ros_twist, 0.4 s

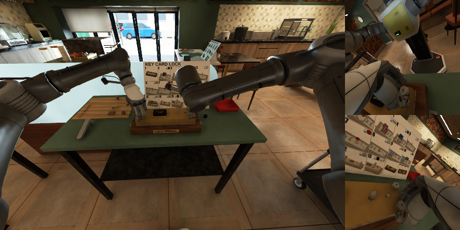R 592 -131 96, 0 0 -100, 77 -63 0, 33, tips 15 26 134, 25 75 135, 7 75 135, -11 43 71. L 592 140 95, 0 0 -100, 80 60 0, 33, tips 14 -26 134, 26 -75 135, 7 -75 135, -11 -43 71. Base. Camera 142 -5 443, 79 -4 -62, -6 -100 0

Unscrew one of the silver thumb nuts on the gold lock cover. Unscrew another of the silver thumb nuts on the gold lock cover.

right_twist: {linear: {x: 0.000, y: -0.002, z: -0.002}, angular: {x: 0.00, y: 0.00, z: 0.03}}
right_gripper: {position: 0.021}
right_thumb: {thumb_x: 0.001, thumb_y: 0.010, thumb_z: 0.000}
right_index: {index_x: 0.000, index_y: -0.016, index_z: 0.000}
right_middle: {middle_x: 0.000, middle_y: -0.018, middle_z: 0.000}
right_ring: {ring_x: 0.000, ring_y: 0.000, ring_z: 0.000}
left_twist: {linear: {x: 0.003, y: -0.001, z: 0.000}, angular: {x: 0.00, y: 0.00, z: 0.03}}
left_gripper: {position: 0.017}
left_thumb: {thumb_x: 0.003, thumb_y: -0.015, thumb_z: 0.000}
left_index: {index_x: 0.000, index_y: 0.018, index_z: 0.000}
left_middle: {middle_x: 0.000, middle_y: 0.018, middle_z: 0.000}
left_ring: {ring_x: 0.000, ring_y: 0.000, ring_z: 0.000}
cmd_vel: {linear: {x: 0.000, y: 0.000}, angular: {z: 0.000}}
